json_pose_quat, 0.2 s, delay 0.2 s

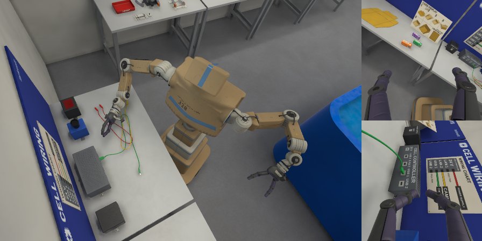R 489 -372 937, 94 34 -6, 9 -7 99, 16, tips 0 -17 146, 0 16 146. L 234 549 1115, 80 -22 -56, 4 -91 42, 126, tips 0 75 146, 0 -74 147. Base. Camera 793 226 2276, -46 -18 -87, -58 80 14
{"right": {"position": [0.489, -0.372, 0.937], "rotation": [0.364, 0.446, 0.577, 0.580], "gripper": 0.016, "thumb": [0.000, -0.017, 0.146], "index": [0.000, 0.016, 0.146]}, "left": {"position": [0.234, 0.549, 1.115], "rotation": [0.183, 0.877, 0.112, 0.431], "gripper": 0.126, "thumb": [0.000, 0.075, 0.146], "index": [0.000, -0.074, 0.147]}, "base": [0.000, 0.000, 0.000]}

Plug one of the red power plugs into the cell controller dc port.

{"right": {"thumb": [0.000, -0.016, 0.146]}, "base": [-0.010, -0.055, -0.183]}
